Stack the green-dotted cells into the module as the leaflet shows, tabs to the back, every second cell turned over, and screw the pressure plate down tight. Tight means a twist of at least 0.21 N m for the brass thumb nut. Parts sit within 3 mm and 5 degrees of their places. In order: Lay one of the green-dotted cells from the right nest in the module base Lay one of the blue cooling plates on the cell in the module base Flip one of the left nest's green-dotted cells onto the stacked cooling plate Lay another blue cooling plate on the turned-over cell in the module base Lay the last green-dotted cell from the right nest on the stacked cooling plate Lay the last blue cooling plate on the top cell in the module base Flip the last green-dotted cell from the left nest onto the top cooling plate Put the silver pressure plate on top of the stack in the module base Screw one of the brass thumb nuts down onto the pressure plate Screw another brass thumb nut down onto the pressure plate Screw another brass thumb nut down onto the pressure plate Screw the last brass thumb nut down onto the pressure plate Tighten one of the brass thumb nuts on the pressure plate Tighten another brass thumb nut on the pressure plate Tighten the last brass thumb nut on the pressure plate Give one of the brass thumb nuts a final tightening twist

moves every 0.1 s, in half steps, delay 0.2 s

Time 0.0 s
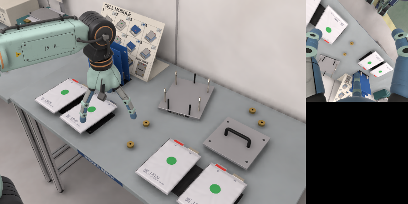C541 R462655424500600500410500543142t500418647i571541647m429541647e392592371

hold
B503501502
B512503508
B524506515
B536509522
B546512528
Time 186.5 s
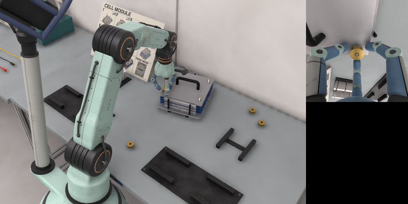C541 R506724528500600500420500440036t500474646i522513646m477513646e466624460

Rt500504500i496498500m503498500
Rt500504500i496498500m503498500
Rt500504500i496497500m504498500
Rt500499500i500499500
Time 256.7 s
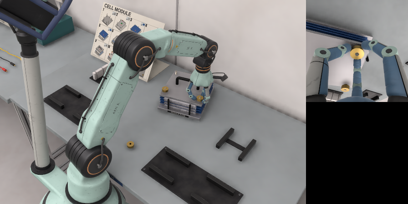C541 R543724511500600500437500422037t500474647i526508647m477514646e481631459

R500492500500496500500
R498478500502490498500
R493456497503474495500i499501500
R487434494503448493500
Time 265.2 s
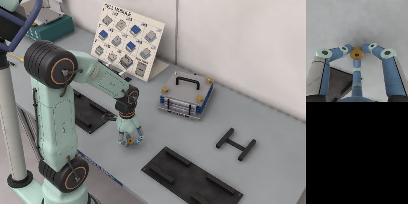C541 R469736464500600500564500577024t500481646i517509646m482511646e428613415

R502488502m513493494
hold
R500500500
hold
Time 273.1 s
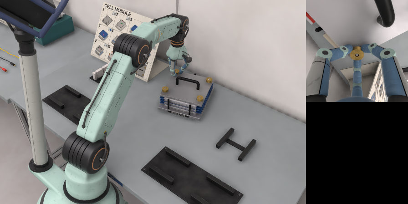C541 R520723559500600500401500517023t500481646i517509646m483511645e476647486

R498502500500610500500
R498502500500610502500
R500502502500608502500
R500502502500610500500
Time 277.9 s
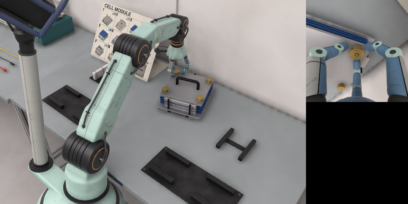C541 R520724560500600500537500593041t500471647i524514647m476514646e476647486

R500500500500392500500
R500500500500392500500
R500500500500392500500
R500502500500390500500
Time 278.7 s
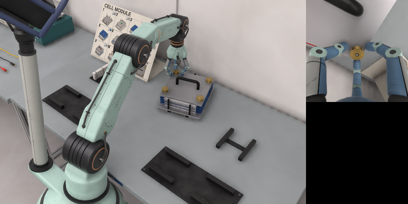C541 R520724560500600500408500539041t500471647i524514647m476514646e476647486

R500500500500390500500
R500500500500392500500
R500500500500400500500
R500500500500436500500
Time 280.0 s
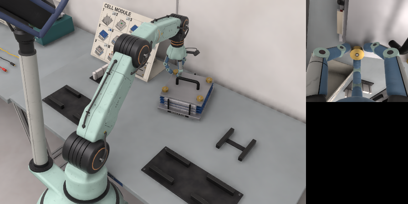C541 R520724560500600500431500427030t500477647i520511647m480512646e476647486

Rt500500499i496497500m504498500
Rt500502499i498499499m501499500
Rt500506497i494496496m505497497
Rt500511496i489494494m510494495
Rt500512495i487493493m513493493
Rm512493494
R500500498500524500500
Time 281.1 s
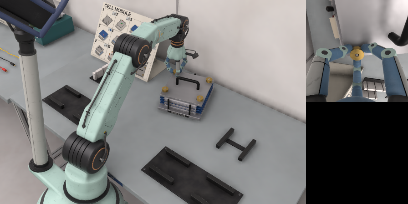C541 R520724560500600500411500454023t500480646i517509646m483510646e476647486

R498498500500610500500
R498498500500610500500
R500500500500610500500
R500498500500608500500i487496494m511491494
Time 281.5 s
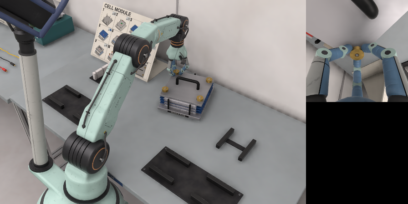C541 R520724560500600500411500545023t500480646i517508646m483511646e476647486

R500498500500610500500
R500498500500610500500
R500498500500608500500
R500498500500610500500
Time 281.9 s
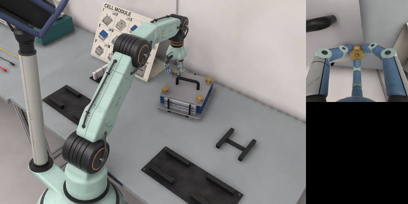C541 R520724559500600500474500596023t500480646i517509646m483510646e476647486

R500498500500612500500
R500498500500610500500
R500498500500608500500
R500498500502610500500
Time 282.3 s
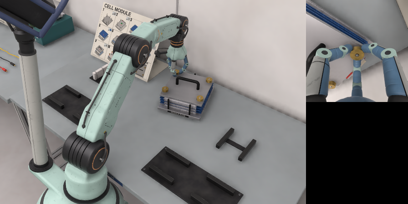C541 R520724560500600500554500584023t500480646i517509646m483510646e476647486

R500498500502610500500
R500498500500610500500
R500498500500610500500
R500498498500610500500
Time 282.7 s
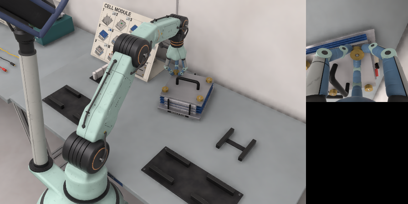C541 R520724560500600500596500527023t500480646i517509646m483510646e476647486

R500498498500608500500
R500498500500610500500
R500498498500610500500
R500498498500610500500
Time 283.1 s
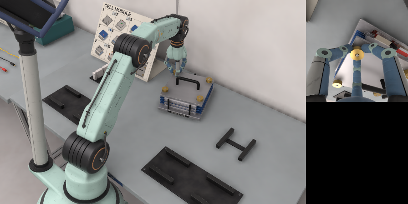C541 R520724560500600500579500438023t500481646i517509646m483510646e476647486

R500498498500610500500i486496495m511490494
R498496498500610500500
R498498498500610500500
R498498498500586500500
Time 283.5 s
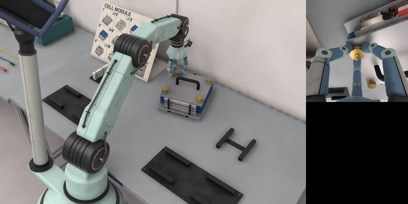C541 R520724560500600500507500400023t500480646i517509646m483510646e476647486

R498498500500540500500
R498498500
hold
hold
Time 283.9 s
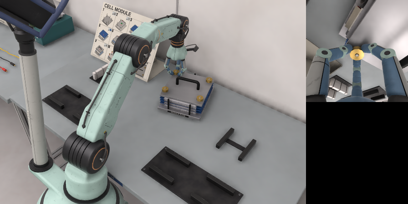C541 R521724560500600500467500405023t500480646i517509646m482510646e476647486

R498498500500496500500t500505498i493498497m506495497
R498498500500486500500t500499500i499500500m501500500
R498498500500448500500t500498500i502501500m498501500
R498498500500410500500t500496500i504502500m497502500
R500500500500392500500t500493500i508503500m494505500
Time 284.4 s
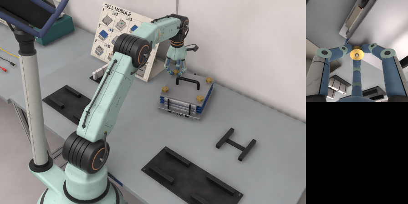C541 R520724560500600500477500403026t500479647i517510647m481510647e476647486

R500500500500392500500i508504499m494504500
R500500500500392500500i505503500m496503500
R500500500500390500500i501501500
R500502500500390500500
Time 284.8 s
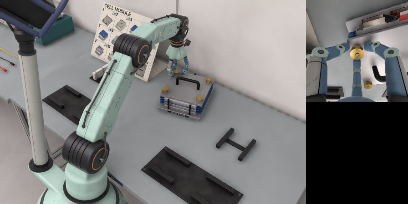C541 R520724560500600500553500415040t500472647i525514646m476514647e476647486

R500502500500390500500
R500500500500390500500
R500500500500392500500
R500500500500390500500
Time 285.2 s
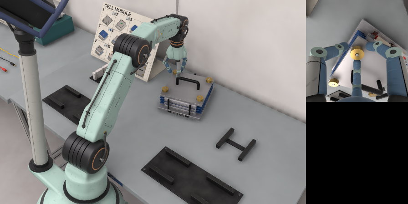C541 R520724560500600500599500483041t500471647i525514647m475515647e476647486

R500500500500390500500
R500500498500392500500
R500500498500392500500
R500500500498390500500
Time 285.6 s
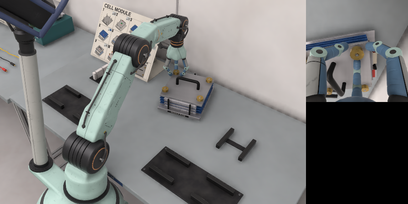C541 R520724560500600500579500562041t500471647i525514647m475515647e476647486

R500500500498390500500
R500500500500392500500
R500498500500390500500
R500498500500392500500
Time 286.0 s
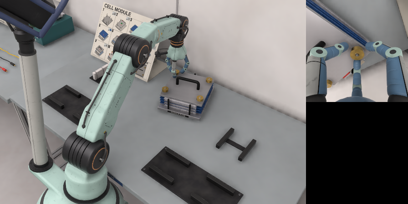C541 R520724560500600500507500600041t500471647i525514647m475515647e476647486

R500500500500390500500
R500500500500392500500
R500500500500392500500
R500500500500390500500
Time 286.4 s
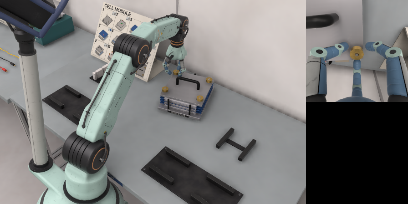C541 R520724559500600500431500572041t500471647i525514647m475515647e476647486

R500500502500390500500
R500500502500392500500
R500502500500392500500
R500502498500392500500
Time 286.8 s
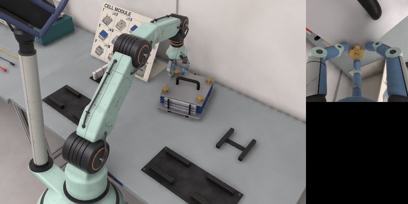C541 R520724560500600500400500497041t500471647i525514647m475515647e476647486

R500500500500398500500
R500500500500438500500
R500500500500478500500
hold
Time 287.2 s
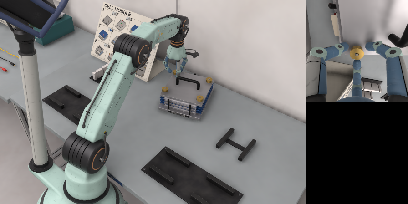C541 R520724560500600500426500433041t500471647i525514647m475515647e476647486

hold
Rt500505500i496498500m504497500
hold
Rt500505500i496497500m504498500
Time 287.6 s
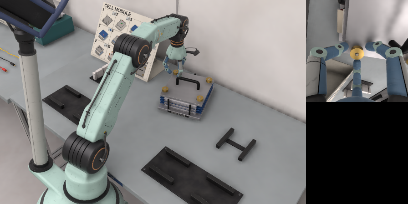C541 R520724560500600500433500426041t500472647i525514647m475515647e476647486

Rt500505500i495497500m504498500
Rt500505500m504498500
Rt500505500i495498500m504498500
Rt500501500i495497500m504497500
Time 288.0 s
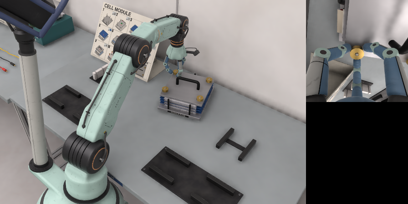C541 R520724560500600500432500426028t500479647i519511647m481511647e476647486

Rt500503499i497498499m503498499
Rt500507497i492495496m507496496
Rt500511495i488493493m512493494
R500500500500508500500t500512494i487492492m513493493
R500500500500548500500t500511495i487492493
R500500500500588500500
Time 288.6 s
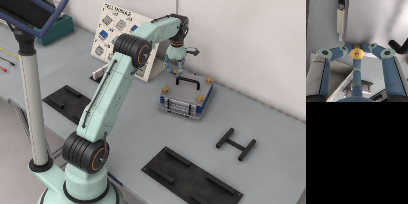C541 R520724560500600500432500427024t500480647i517510647m482510646e476647486

R500498500500606500500m511492494
R500498498500608500500
R500500498500612500500
R500500500500610500500
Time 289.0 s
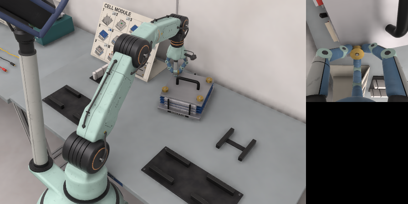C541 R520724560500600500401500483023t500481646i517510646m483510646e476647486

R500498500500608500500
R500498500500612500500
R500498500500612500500
R500498500500610500500
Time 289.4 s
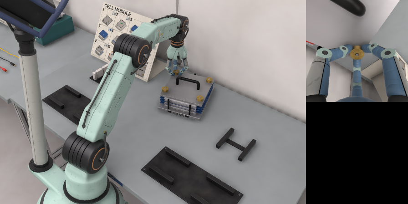C541 R520724560500600500415500553024t500481646i517510646m483510646e476647486

R500498500500610500500
R500498500500610500500
R500498500500608500500
R500498500500612500500
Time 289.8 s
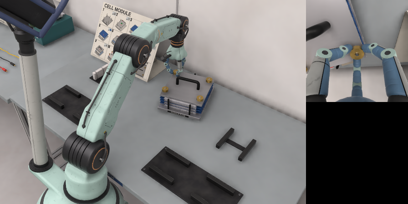C541 R521724560500600500494500600024t500481646i517510646m483510646e476647486

R500498500500610500500
R500498500500608500500
R500498500500610500500
R500498500500610500500
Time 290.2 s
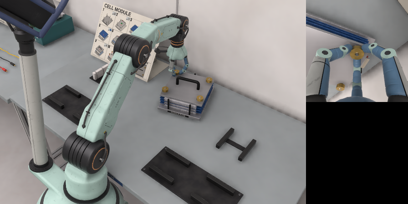C541 R521724560500600500570500571024t500480646i517510646m483510646e476647486

R500498500500610500500
R500498500500610500500
R500498500500610500500
R500498500500608498500
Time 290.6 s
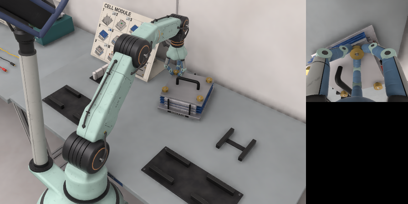C541 R521724559500600500600500495024t500480647i517510646m483510646e477647486

R500498500500610498500
R500498500500608500500
R500498500500610500500
R500498500500612500500
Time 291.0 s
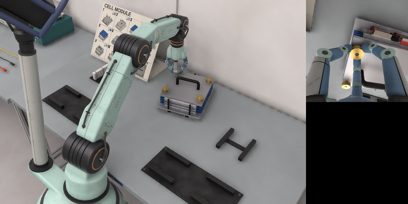C541 R520724559500600500571500430024t500481647i517510646m483510646e476647486

R500498500500612500500
R500498500500602500500
R500498500500564500500
R500498500500522500500m511491494
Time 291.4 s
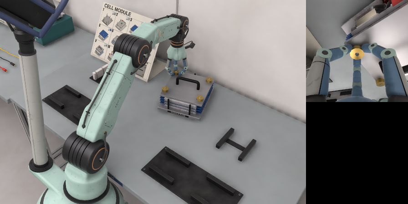C541 R520724560500600500486500401024t500481646i517510646m483510646e476647486

hold
hold
hold
hold
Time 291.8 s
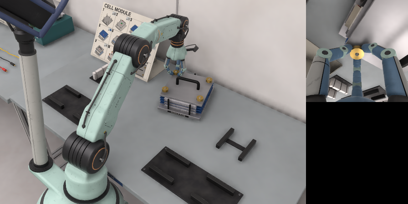C541 R520724560500600500468500405024t500481646i517509646m483510646e476647486

R500496500
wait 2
R500496500500498500500t500505498i493496497m506495497
R500496500500488500500t500499500i500499500m501500500
R500496500500450500500t500498500i502501500m498501500
R500498500500412500500t500496500i504502500m497502500
R500500500500396500500t500492500i507503500m493504500
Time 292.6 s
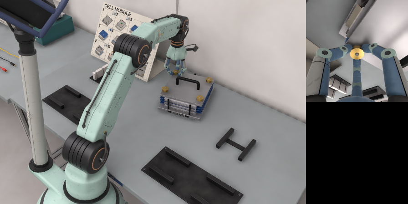C541 R520724560500600500477500403026t500479647i518511647m481510647e476647486

R500502500500390500500i506503500m495503500
R500500498500392500500t500496500i504502500
R500500498500394500500
R500500500500394500500
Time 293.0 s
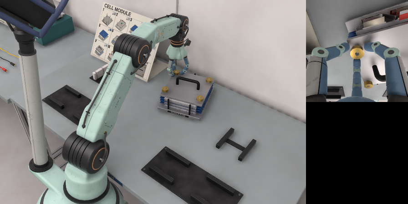C541 R520724560500600500553500415040t500472647i524514647m476514647e476647486

R500500500500390500500
R500500500500392500500
R500500500500392500500
R500500500500392500500
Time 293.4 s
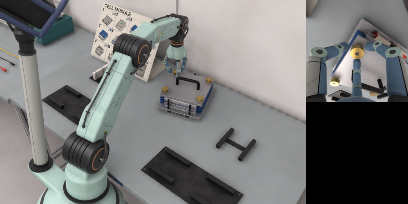C541 R520723559500600500598500481041t500471647i525514647m476514647e476647486

R500500500500394500500
R500500500500392500500
R500500500500392500500
R502500500500394500500
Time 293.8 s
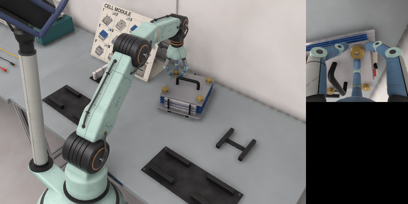C541 R520724559500600500580500560041t500471647i525514647m476514647e476647486

R502500500498392500500
R500500500498392500500
R498500502500392500500
R498500500500392500500
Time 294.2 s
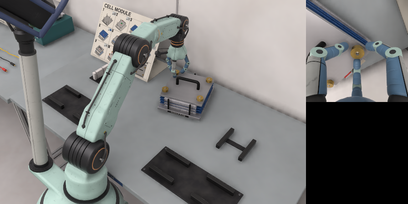C541 R521723559500600500511500599041t500471647i525514647m476514647e476647486

R500500500500392500500
R500500500500392500500
R500500500500392500500
R500500500500394500500
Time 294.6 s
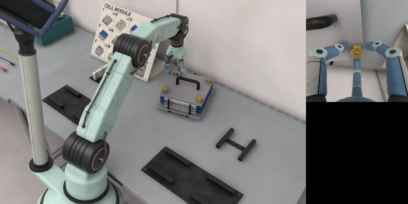C541 R520723560500600500434500575041t500471647i525514647m476514647e476647486

R500500500500400500500
R500500500500438500500
R500500500500478500500
hold
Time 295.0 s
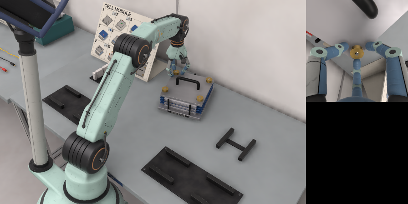C541 R520723560500600500401500510041t500471647i525514647m476514647e476647486

hold
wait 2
R500502500
hold
hold
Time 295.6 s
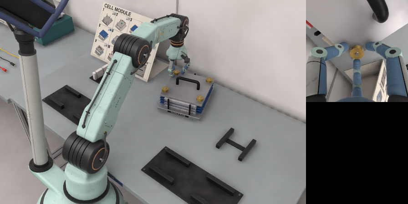C541 R520724560500600500400500506041t500471647i525514647m476514647e476647486

hold
Rt500506500i495497500m504498500
hold
Rt500506500i495497500m504498500
Rt500506500i495497500m504498500
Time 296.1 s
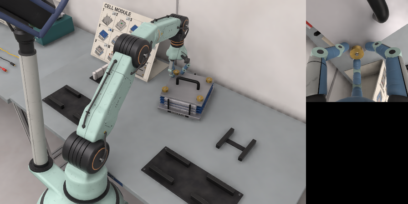C541 R520724560500600500400500506034t500476647i522512647m478513647e476647486

Rt500506500i495497500m504498500
Rt500503500i495497500m504498500
Rt500500499i499500499m504497500
Rt500505498i494497497m504498498
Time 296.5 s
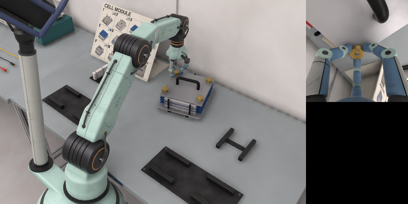C541 R520724560500600500400500506026t500479648i518510648m482511647e476647486

R500502500t500510496i489494495m508495496
Rt500512495i486492493m511494494
R500500500500526500500t500509497i489493495m509495496
R500500500500574500500
R500500500500606500500i489494495m508494496
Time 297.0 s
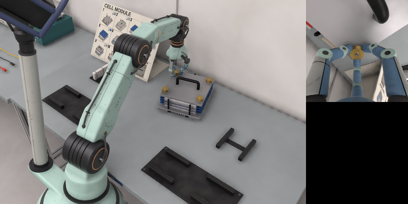C541 R520724559500600500400500509024t500481647i518510647m483511647e476647486

R500500500500616500500t500509496i488494495m508493495
R500500500500618500500t500510496i487494494m510492495
R500500500500618500500t500511495i485493493m511491494
R500500502500616500500t500512495
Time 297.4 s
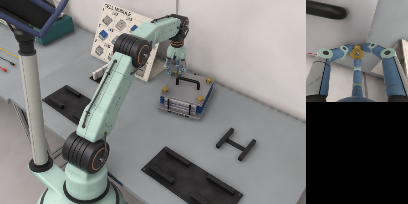C541 R520724560500600500445500584024t500481647i518510647m483511646e476647486

R500500500500616500500t500510496i486494494m508491495
R500500500500616500500t500508496i487496495m505491496
R500500500500618500500i487497495
R500500500500618500500m505490496
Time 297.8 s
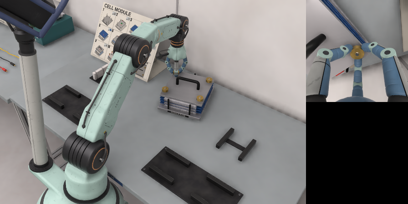C541 R521724560500600500530500595024t500481647i519508647m485512646e476647486

R500500500500616500500
R500500500500592500500
R500500500500544500500
R500500500500512500500
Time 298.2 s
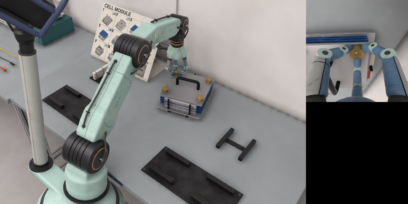C541 R520724560500600500590500544024t500480647i518510647m483511646e476647486

hold
Rt500511496i487495494m508489495
Rt500505498i493497497m504495497
Rt500499500i500500501m500501500
Rt500498500i502501500m498501500
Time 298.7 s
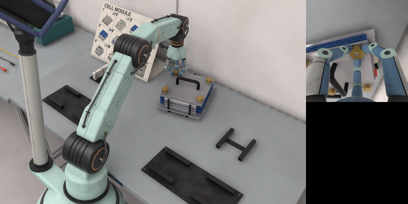C541 R520724560500600500592500539025t500480647i518510647m483511646e476647486

Rt500496500i504502500m496502500
Rt500492499i507505499m492503500
Ri507505499
Rt500496500i504503500m496501500
hold
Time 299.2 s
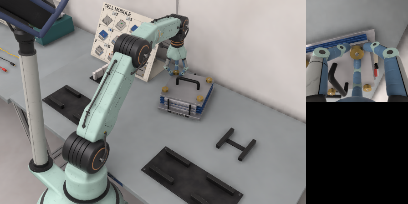C541 R520724560500600500592500539039t500472646i524513647m476514646e476647486

R500500500500488500500
R500500500500466500500i499500500
R500500500500464500500
R500500500500482500500
